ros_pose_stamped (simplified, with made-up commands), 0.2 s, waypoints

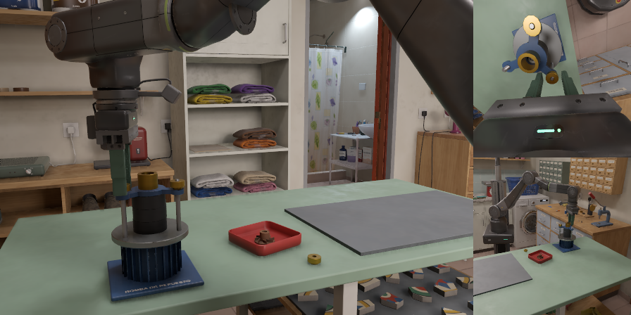R 463 544 176, 0 0 -100, -99 -13 0, 38. Camera -165 350 318, 99 1 -16, 1 -100 -1
pose: {position: {x: 0.4634, y: 0.5435, z: 0.1763}, orientation: {x: 0.751, y: -0.660, z: 0.002, w: 0.001}}
gripper: {position: 0.0376}

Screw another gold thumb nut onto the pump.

pose: {position: {x: 0.4625, y: 0.5434, z: 0.1764}, orientation: {x: 0.753, y: -0.658, z: 0.000, w: -0.001}}
gripper: {position: 0.0336}
